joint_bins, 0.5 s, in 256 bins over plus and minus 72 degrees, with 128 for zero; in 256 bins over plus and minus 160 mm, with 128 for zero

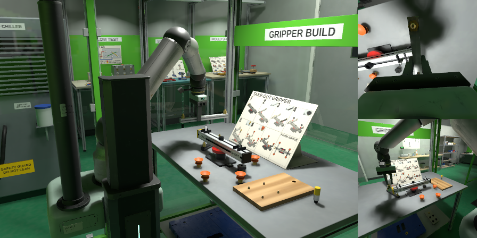R joints 81 39 35 88 -25 61 -124, 347 -484 160, 0 -1 -100, 99 -11 1, 19. Torso joints 520. Base. Camera -831 186 518, 87 -42 -26, -44 -90 -1

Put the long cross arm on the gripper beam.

144 118 135 145 129 123 113 0 128 128 128 128
